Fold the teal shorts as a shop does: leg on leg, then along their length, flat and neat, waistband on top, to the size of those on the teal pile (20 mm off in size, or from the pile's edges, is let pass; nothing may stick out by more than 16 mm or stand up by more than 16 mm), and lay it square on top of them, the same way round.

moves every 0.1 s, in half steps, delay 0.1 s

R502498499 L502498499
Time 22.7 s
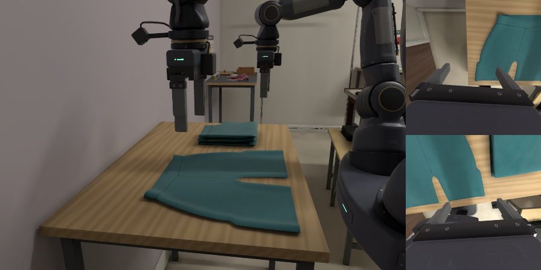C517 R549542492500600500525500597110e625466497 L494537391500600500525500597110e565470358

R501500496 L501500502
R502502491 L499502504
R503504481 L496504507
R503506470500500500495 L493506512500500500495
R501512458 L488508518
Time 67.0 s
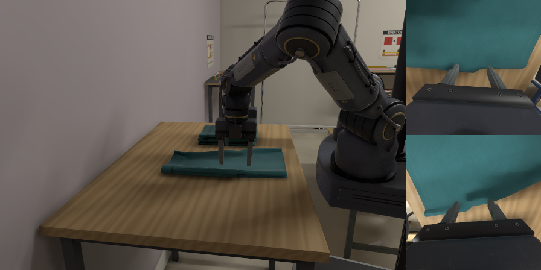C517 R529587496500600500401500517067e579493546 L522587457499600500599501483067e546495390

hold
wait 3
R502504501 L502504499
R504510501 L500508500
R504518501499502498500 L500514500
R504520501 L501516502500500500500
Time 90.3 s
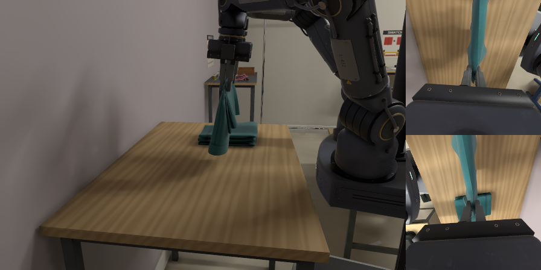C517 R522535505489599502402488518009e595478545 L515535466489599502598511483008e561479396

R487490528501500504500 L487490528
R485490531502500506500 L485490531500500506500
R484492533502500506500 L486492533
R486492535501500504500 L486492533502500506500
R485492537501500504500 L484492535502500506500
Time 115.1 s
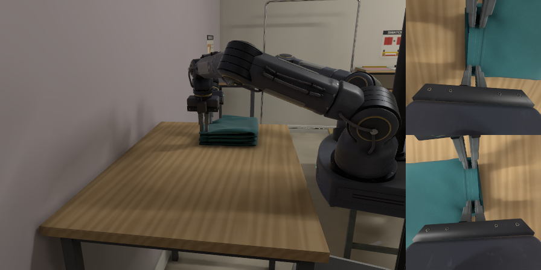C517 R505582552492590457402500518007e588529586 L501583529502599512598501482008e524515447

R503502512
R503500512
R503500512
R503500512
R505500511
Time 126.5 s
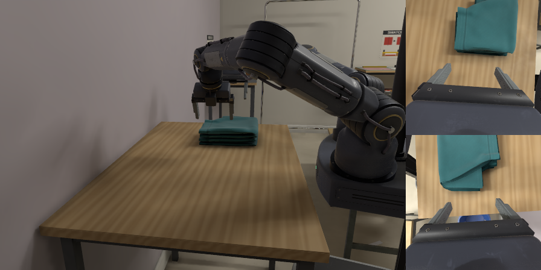C517 R533564593491587451401500517105e613521598 L510564505508587548598500482104e531506403

R507498517e494506500 L510498477
R507498511498500501500 L508498481504500499500
R504498507498500501500 L505498486
R503498503
hold
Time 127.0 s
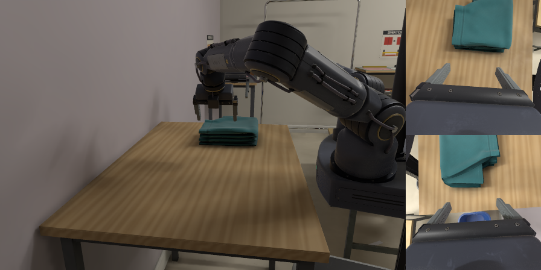C517 R534564597491585449401500517109e613523599 L512564500509585551599500483108e534506397

hold
hold
hold
hold
hold
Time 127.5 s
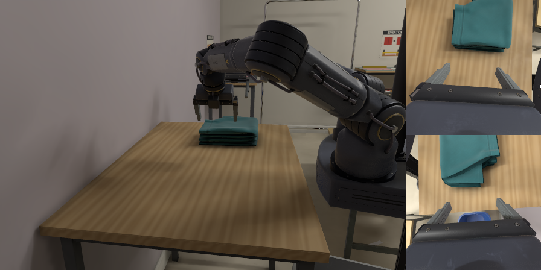C517 R534564597491585449401500517109e612523599 L512564500509585551598500483108e534506397

hold
hold
hold
hold
hold
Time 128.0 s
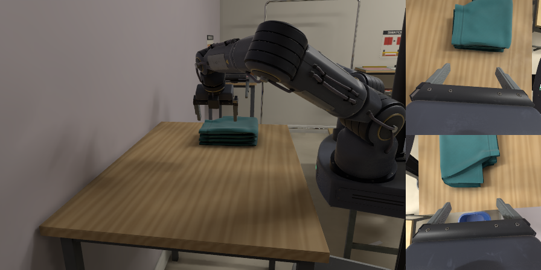C517 R534564597491585449401500517109e612523599 L512564500509585551598500483108e534506397

done
